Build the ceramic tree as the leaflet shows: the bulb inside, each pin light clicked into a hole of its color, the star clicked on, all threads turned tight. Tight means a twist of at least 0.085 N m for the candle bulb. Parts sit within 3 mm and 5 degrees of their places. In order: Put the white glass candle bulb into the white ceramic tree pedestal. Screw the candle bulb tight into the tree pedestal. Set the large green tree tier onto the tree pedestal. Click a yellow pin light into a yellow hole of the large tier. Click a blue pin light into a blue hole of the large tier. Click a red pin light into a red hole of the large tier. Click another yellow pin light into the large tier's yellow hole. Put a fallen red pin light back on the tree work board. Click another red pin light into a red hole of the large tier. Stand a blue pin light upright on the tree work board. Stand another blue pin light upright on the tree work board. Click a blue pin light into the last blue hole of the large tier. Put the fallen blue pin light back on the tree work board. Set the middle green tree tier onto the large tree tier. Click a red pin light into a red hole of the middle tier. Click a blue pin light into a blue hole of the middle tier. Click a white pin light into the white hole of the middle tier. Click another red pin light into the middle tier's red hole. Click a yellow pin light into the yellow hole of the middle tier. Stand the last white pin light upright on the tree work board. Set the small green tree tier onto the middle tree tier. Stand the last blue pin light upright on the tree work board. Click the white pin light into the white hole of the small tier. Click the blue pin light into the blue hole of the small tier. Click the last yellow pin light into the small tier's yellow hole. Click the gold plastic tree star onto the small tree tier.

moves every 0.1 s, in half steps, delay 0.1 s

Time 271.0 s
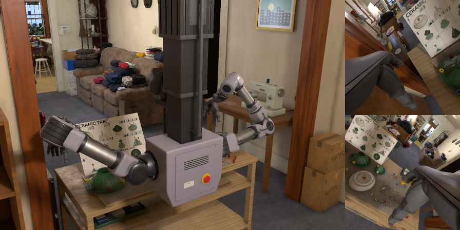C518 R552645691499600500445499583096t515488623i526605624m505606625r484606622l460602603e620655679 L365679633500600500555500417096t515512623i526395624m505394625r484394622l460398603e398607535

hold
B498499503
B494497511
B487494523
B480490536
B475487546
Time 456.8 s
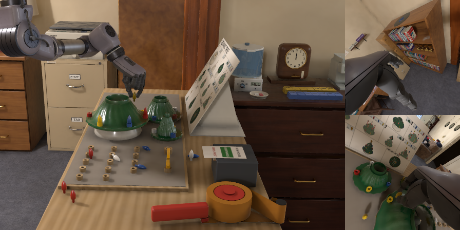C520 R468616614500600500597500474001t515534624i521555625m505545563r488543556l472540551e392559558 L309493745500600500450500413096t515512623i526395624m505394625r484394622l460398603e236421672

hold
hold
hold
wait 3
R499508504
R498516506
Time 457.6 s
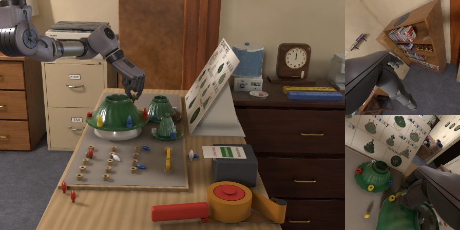C520 R468616615500600500597500474001t515534624i521555625m505545563r488543556l472540551e392559558 L309493745500600500450500413096t515512623i526395624m505394625r484394622l460398603e236422672

R498520506
R501516503
R502512501
R500510500
R500508500
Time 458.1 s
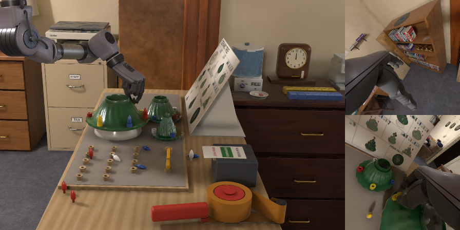C520 R468620616500600500597500474001t515534624i521555625m505545563r488543556l472540551e392559559 L309493745500600500450500413096t515512623i526395624m505394625r484394622l460398603e236422672

hold
hold
hold
R498504499
R499506497
R497508497
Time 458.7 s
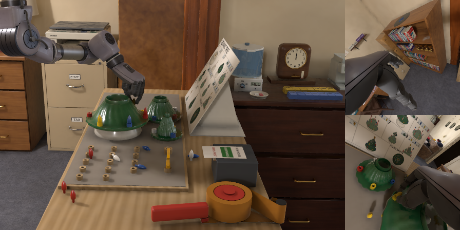C520 R468621616500600500597500474001t515534624i521555625m505545563r488543556l472540551e392559560 L309494745500600500450500413096t515512623i526395624m505394625r484394622l460398603e236422672

R497510497
R496510499
R496510499
R498508499
R499510497
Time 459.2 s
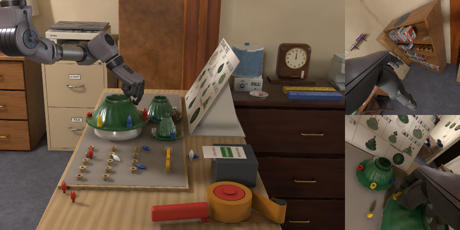C520 R468622616500600500597500474001t515534624i521555625m505545563r488543556l472540551e391559560 L309494745500600500450500413096t515512623i526395624m505394625r484394622l460398603e236422672

R499510497
R499510497
R499512497
R497512497
hold
hold
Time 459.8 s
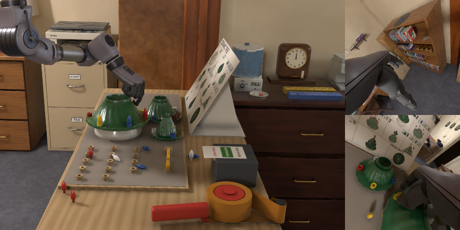C520 R468622616500600500597500474001t515534624i521555625m505545563r488543556l472540551e392559560 L309493745500600500450500413096t515512623i526395624m505394625r484394622l460398603e236422672

R497508497
R496504499
R500502500
R502500501
hold
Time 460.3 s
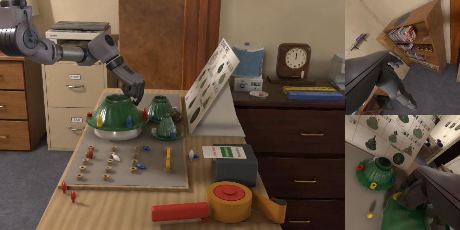C520 R468622616500600500597500474001t515534624i521555625m505545563r488543556l472540551e392559560 L309494745500600500450500413096t515512623i526395624m505394625r484394622l460398603e236422672

hold
Rt503511497i499490496
Rt501504499i500497499
Rt500499500i500501500
hold
Ri500501500
Rt501499500i500501500
Rt500497500i500503500
Rt501493500i501509500m500499503r500499503l500499502
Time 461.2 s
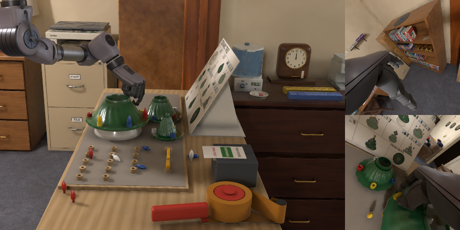C520 R468622616500600500597500474005t515531624i521557625m505545563r488543556l472540551e392559560 L309493745500600500450500413096t515512623i526395624m505394625r484394622l460398603e236421672

Rt501493500m500498507r500498506l501498505
Rt500496500m500498507r500497507l501498507
Rt500500501m500499507r500499506
Rt500502500m500500505r500500504l500500504
R503498499500498500500t500502500
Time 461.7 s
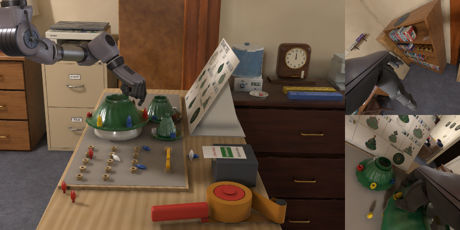C520 R468622616500600500597500474014t515525624i522566625m505543571r489540564l473537558e392559560 L309493745500600500450500413096t515512623i526395624m505394625r484394622l460398603e236421672

R512484489494494504500m500500502
R523470476488486511500m500500501r500500501
R536470463480472523500
R544480451474460533500
R546490446473456535500
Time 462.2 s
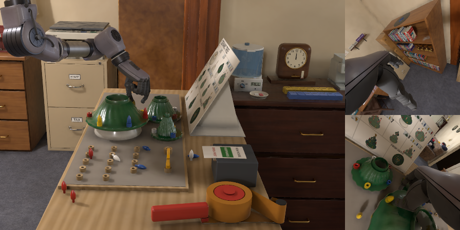C520 R473618609489599488599509488013t515527624i522566625m505543574r489540566l473538559e404556554 L309493745500600500450500413096t515512623i526395624m505394625r484394622l460398603e236422672

R541498440473454535500
R536504436475452538500
R534504436476452538500
R528502436482452536500
R526502431485450537500
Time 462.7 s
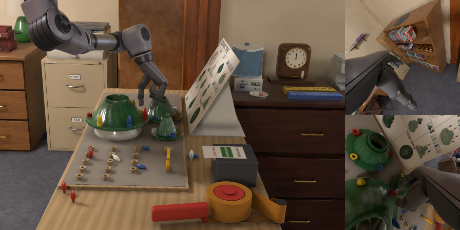C520 R482617594471587461590539520013t515527624i522566625m505543574r489540566l473538559e419550548 L309493745500600500450500413096t515512623i526395624m505394625r484394622l460398603e236422672

R524504424487450540500
R523504425489450539500
R517506424493448540500
R514504422497448539500
R507504416500448538500
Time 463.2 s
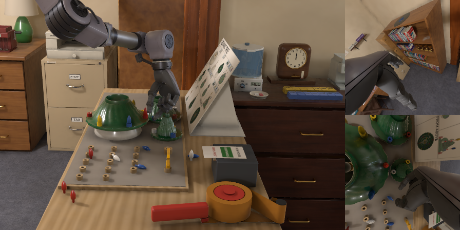C520 R487617574467571437555568548013t515527624i522566625m505543574r489540566l473538559e432541543 L309493745500600500450500413096t515512623i526395624m505394625r484394622l460398603e236422672

R500504411504448539500
R493504407506448538500
R486502409511450537500
R477502406514450539500
R466500406517450537500
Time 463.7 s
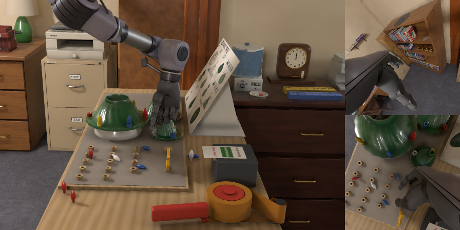C520 R487618548477563426496575566013t515527624i522566625m505543574r489540566l473538559e438530535 L309493745500600500450500413096t515512623i526395624m505394625r484394622l460398603e236422672

R453500408522450535500
R443500411526452534500
R436502415530454531500
R431500417532454530500
R423500417537454527500
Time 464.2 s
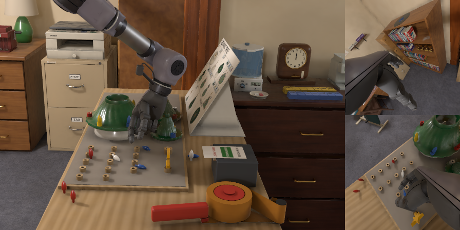C520 R475619528488572432451555568013t515527624i522566625m505543574r489540566l473538559e439520523 L309493745500600500450500413096t515512623i526395624m505394625r484394622l460398603e236422672

R420502424540456524500
R412500428544456521500
R408500435545458517500
R405506436549458512500
R405520443550460508500
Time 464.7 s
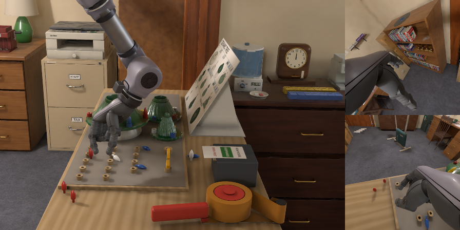C520 R452620508495593462415516551013t515527624i522566625m505543574r489540566l473538559e438501510 L309493745500600500450500413096t515512623i526395624m505394625r484394622l460398603e236422672

R414532454545464505500
R423544466542468501500
R448548478532476498500
R473544491522484497500
R492526499511490498500
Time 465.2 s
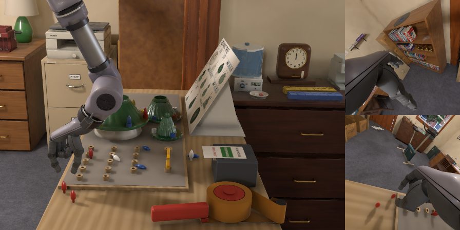C520 R434629499499600495405501530013t515527624i522566625m505543574r489540566l473538559e427507504 L309494745500600500450500413096t515512623i526395624m505394625r484394622l460398603e236422672

R496512499
hold
R500500500
hold
hold
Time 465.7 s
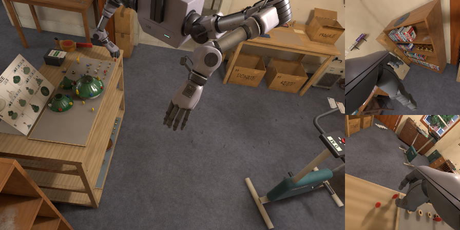C550 R420794637500600500594500466013t515527624i522566625m505543574r489540566l473538559e429673630 L523655381500600500557500582096t515512623i526395624m505394625r484394622l460398603e602583447

hold
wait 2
R500516500
R499530498
R501536496
R500528498
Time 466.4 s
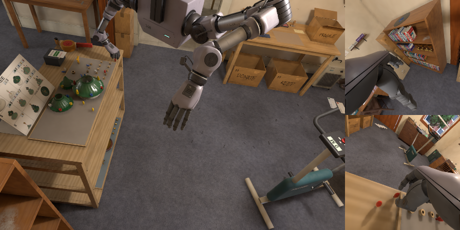C550 R420798636500600500594500466013t515527624i522566625m505543574r489540566l473538559e431679628 L523655381500600500557500582096t515512623i526395624m505394625r484394622l460398603e602583447

R500516500
hold
hold
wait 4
R501500502
hold
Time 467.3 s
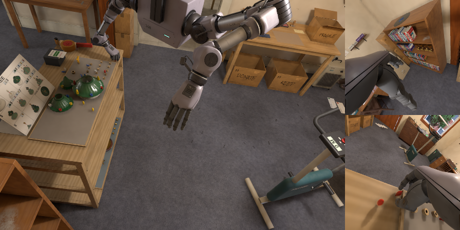C550 R420800636500600500594500466013t515527624i522566625m505543574r489540566l473538559e432682626 L522655381500600500557500582096t515512623i526395624m505394625r484394622l460398603e602583447

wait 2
Rt500501500i500499500
Rt500504500i500496500
hold
Rt500504500i500496500
Rt500504500i500495500
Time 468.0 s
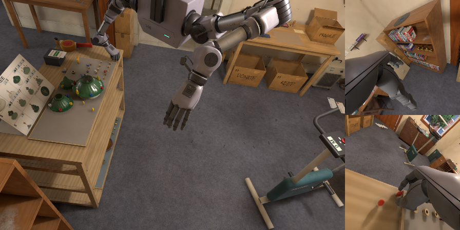C550 R420800637500600500594500466009t515529624i522563625m505543574r489540566l473538559e432682626 L522655381500600500557500582096t515512623i526395624m505394625r484394622l460398603e602583447

Rt500504500
Rt500504500i500495500
Rt500504500i500495500
Rt500502499i500497499
Rt501508497i500492496m500500498r500500498l500500499
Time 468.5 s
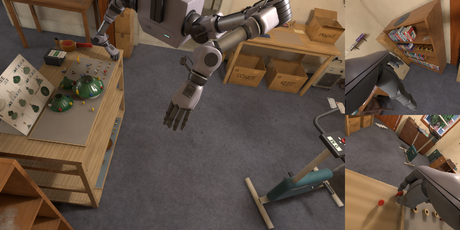C550 R420800637500600500594500466002t515534625i521558626m505543574r489540566l473538559e432682626 L522655381500600500557500582096t515512623i526395624m505394625r484394622l460398603e602583447

Rt502513495i499487494m500500497r500500497l500500497
Rt502514496m500500497
R500498500m500500497r500500497
R500488500t503512496m500500497r500500497l500500498
R500476502i499487495m500500497l500500498
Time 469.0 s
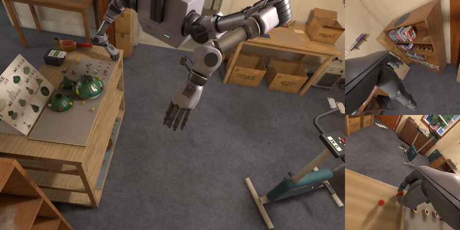C550 R420800637500600500594500466000t514535624i521557625m505543571r489541563l473538556e432682626 L523655381500600500557500582096t515512623i526395624m505394625r484394622l460398603e602583447

R500466502m500500497r500500497l500500498
R500464500m500500497l500501498
R502474500
Rt504512496m500500497r500501497l500501498
hold
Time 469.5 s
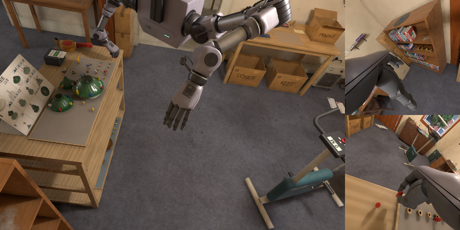C550 R420793637500600501594501466000t514535623i521556625m505543566r489541559l473539553e429672631 L522655381500600500557500582096t515512623i526395624m505394625r484394622l460398603e602583447

hold
R499492477498506500500m500501499r500501499l500501499
R497484452500514500500
R493482428500522500500
R491482409500530500500
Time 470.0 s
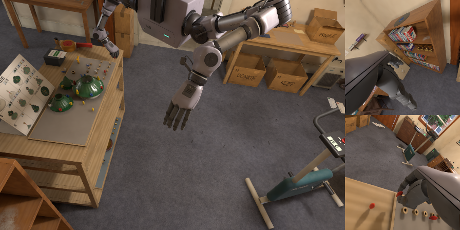C550 R420791632500600500592500462000t514535624i521557625m505544563r488542556l472540552e427669631 L523655381500600500557500582096t515512623i526395624m505394625r484394622l460398603e602583447

R488482390498534500500
R487480377498538500500
R486478371498540500500
R488478373498542500500
R487480369498542500500
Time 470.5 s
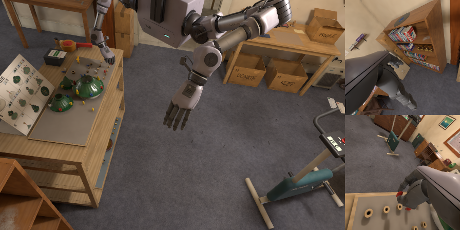C550 R417786604500600501576501435000t514535624i521557625m505544563r488542556l472540551e418661630 L522655381500600500557500582096t515512623i526395624m505394625r484394622l460398603e602583447

R486480363498542500500
R486480365500540500500
R487478369500540502500
R489478370498542501500
R488478372498540501500
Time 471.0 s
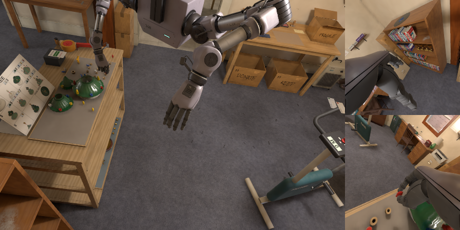C550 R414780567501600501545501411000t514535624i521556625m505544563r488542556l472540551e421667629 L522655381500600500557500582096t515512623i526395624m505394625r484394622l460398603e602583447

R490482388500534502500
R493484404499530504500t505512496m500501499r500501500
R494496431499524504500
R494506449500516502500
R496510472t504510497i499489496l500501499
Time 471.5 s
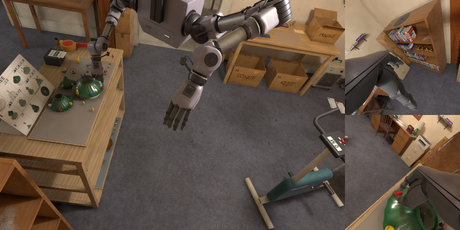C550 R412776543500600500521500402001t515535624i521557625m505545563r488543556l472540551e436684627 L523655381500600500557500582096t515512623i526395624m505394625r484394622l460398603e602583447

R498504491t503506499i499493498
Rt503504499i500495498m500499501l500500501
Rm500499502r500499501
hold
Rt501506498r500499502
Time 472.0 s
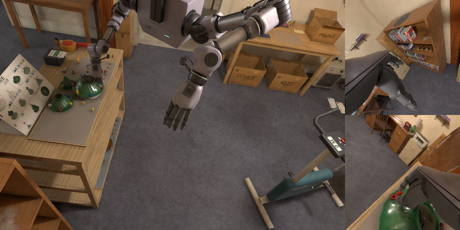C550 R412778540500600500518500402002t517534624i521557625m505544564r488543556l472540552e440689624 L522655381500600500557500582096t515512623i526395624m505394625r484394622l460398603e602583447

hold
hold
R498510500
R498518501
R500520500
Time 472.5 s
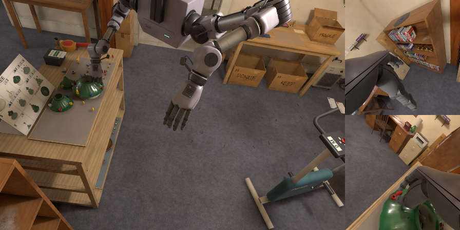C550 R411778540500600500518500402002t516534624i521557625m505544564r488542558l472540552e440689624 L522655381500600500557500582096t515512623i526395624m505394625r484394622l460398603e602583447

R500518500
R500516498
R500512500t500505499m500500501
Rt500506499i499494498l500499500
Rt500507498i499492497m500501500r500500499
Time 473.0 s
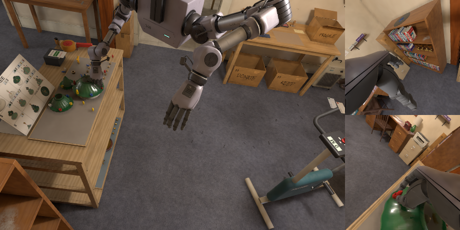C550 R411782540500600500518500402002t516534624i521557625m505544564r488542558l472540552e443693621 L522655381500600500557500582096t515512623i526395624m505394625r484394622l460398603e602583447

Rt501508498i499491497m500500499l500500499
Rt502509497i499490496m500500498r500501498
R500500500t502511496i499488495
R500492500t502512496i499487495
R500482498
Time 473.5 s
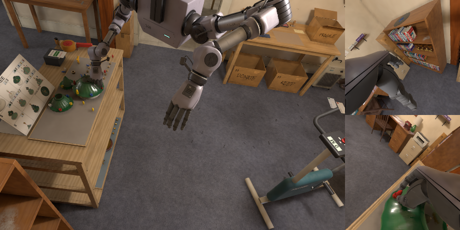C550 R411782540500600500518500402000t515535624i521556625m505545563r488543556l472540551e442693622 L522655381500600500557500582096t515512623i526395624m505394625r484394622l460398603e602583447

R499476496501500502500t502507498i499492497
R499478494503502503500t502504499i500496499
R499486494503502503500m500500501r500499501
R500494498l500500501
hold
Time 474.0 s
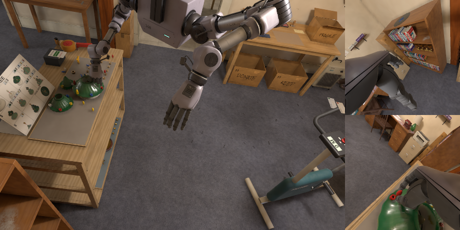C550 R411778539498600502517502402001t515535624i521557625m505545563r488543556l472540551e442691623 L522655381500600500557500582096t515512623i526395624m505394625r484394622l460398603e602583447

hold
hold
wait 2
R499510504497498495500
R497518505494498492500
R495518505496500493500t501505499i500494498m500500501r500500501
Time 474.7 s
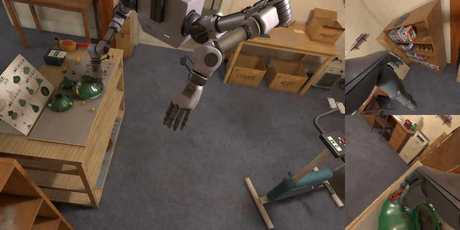C550 R411779539500600501518501402001t515535624i521557625m505545564r488542557l472540552e440691623 L523655381500600500557500582096t515512623i526395624m505394625r484394622l460398603e602583447

R497516503497502495500
R499514504
R500512502
hold
hold
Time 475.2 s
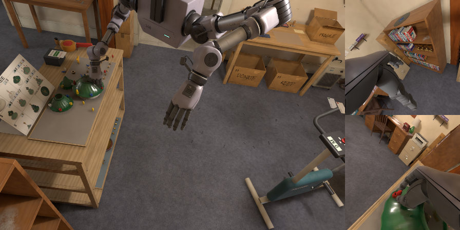C550 R411783540503600499517498402001t515534624i521557625m505545565r488542558l472540552e440692621 L522655381500600500557500582096t515512623i526395624m505394625r484394622l460398603e602583447

Rt501507498i499493498
R502502500t501508498i499492497m500500499r500500499
Rt501511497i499490496l500500499
R502504500t502512496i499489495m500500498r500501498
R501506502t502513496i499488495
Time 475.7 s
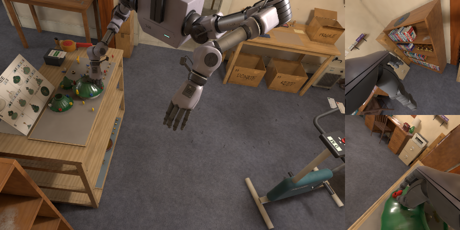C550 R411783540503600499517498402000t514535624i521556625m505545564r488542557l472540552e440692621 L522655381500600500557500582096t515512623i526395624m505394625r484394622l460398603e602583447

R501506502t503513496
R501508502
R502510500
R504510501
R504510501
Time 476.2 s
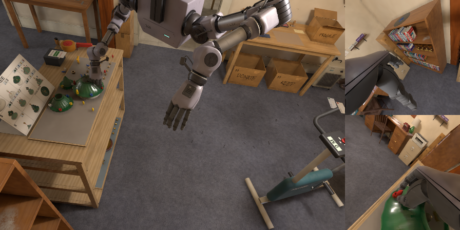C550 R411783540503600499517498402000t514536624i521556625m505545563r488543556l472540551e441693621 L522655381500600500557500582096t515512623i526395624m505394625r484394622l460398603e602583447

R503510503
R500506500t501507497i499493497
R500504500t500495502i501506503m500499511r500497510l501498508
R500504500t500498502i500503503
Rt500500502i500503503
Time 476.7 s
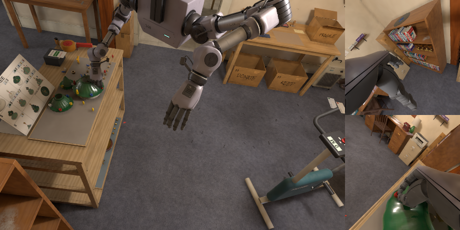C550 R411785540503600499517498402000t515540622i521550623m505544565r488542557l472539553e442694620 L522655381500600500557500582096t515512623i526395624m505394625r484394622l460398603e602583447

R500506500t500503500i500501502r500500503
Rt500505500i500501502m500500501
Rt501506498i500499500
Rt502512496i500495497m500500498r500500498l500500498
Rt503518494i499489495m500500497r500500497
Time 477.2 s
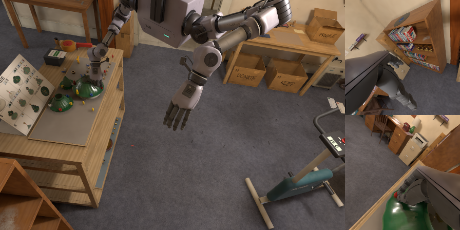C550 R411785540503600499517498402000t514538625i520547624m505543574r489540566l473538559e442694620 L522655381500600500557500582096t515512623i526395624m505394625r484394622l460398603e602583447

R505498505t502515495i499491496
R514480510502502500500t502504498i500501500m500499500r500500501l500500501
R535478517503506497500t502492500i501512501m500500502l500500502
R557496526504514491500t502488500i501515501m500500503r500500503
R581520538505520487500t501489501i501513501
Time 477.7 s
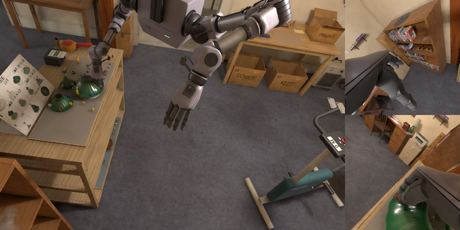C550 R414782542504600500516499401000t514540624i521551625m505543572r489540565l473538558e443691623 L522655381500600500557500582096t515512623i526395624m505394625r484394622l460398603e602583447

R596532546506524485500
R603538550506524485500
R603540550506526483500i500501500
R603540550506526483500
R599538549504526483500
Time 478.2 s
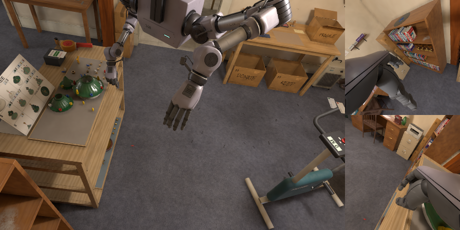C550 R442791555519598503493504400010t515529625i522564626m505543574r489540566l473538559e471689627 L522655381500600500557500582096t515512623i526395624m505394625r484394622l460398603e602583447

R588532544502522484500
R575530539501518486500
R562526534502514490500
R548520524502512492500
R531512516501508494500
